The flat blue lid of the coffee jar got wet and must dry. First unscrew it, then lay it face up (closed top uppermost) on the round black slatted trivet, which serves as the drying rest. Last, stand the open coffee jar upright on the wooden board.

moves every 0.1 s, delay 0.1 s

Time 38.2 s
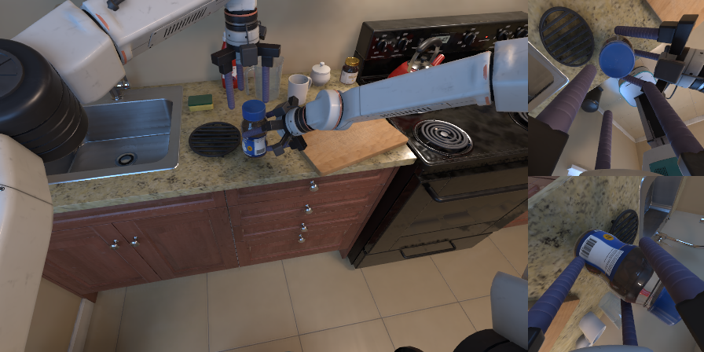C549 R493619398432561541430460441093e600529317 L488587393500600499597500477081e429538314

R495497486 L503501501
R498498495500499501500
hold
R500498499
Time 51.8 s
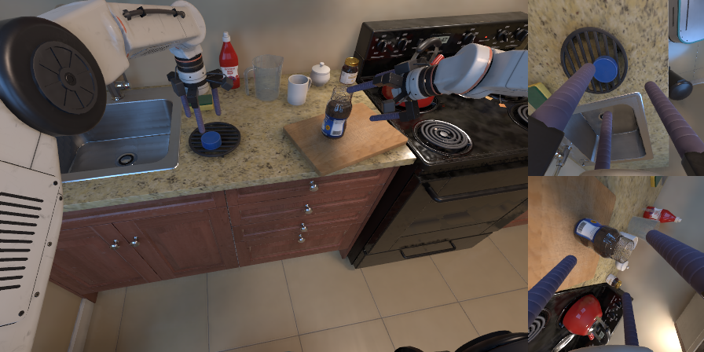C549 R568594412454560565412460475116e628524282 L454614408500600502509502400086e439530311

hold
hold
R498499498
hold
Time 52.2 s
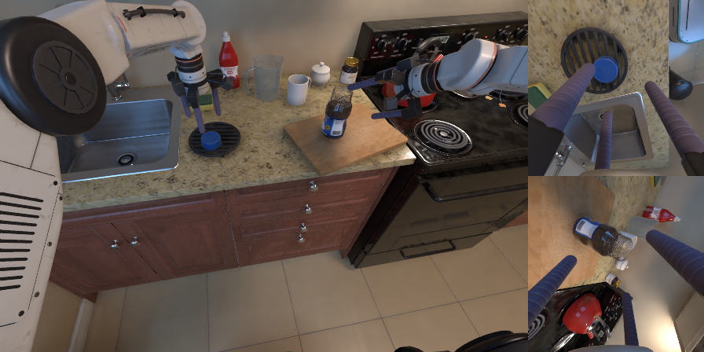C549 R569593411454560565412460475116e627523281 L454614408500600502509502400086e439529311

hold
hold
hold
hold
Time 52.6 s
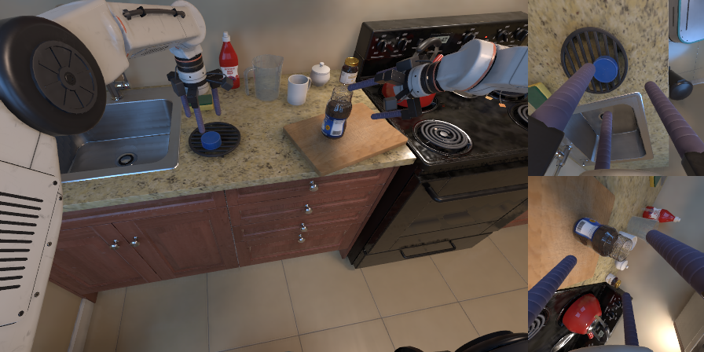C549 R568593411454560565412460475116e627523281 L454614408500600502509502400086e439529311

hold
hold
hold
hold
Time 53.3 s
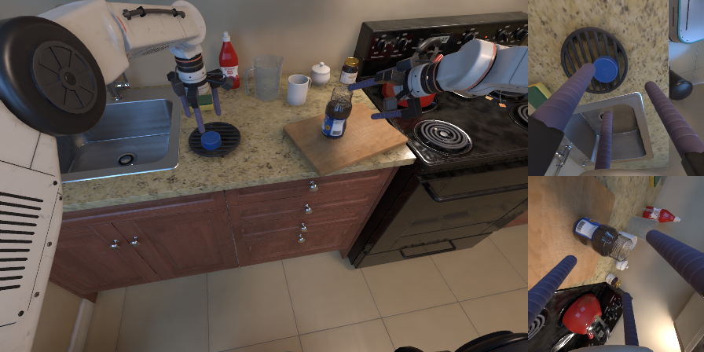C549 R568593411454560565412460475116e627523281 L454614408500600502509502400086e439529311

done
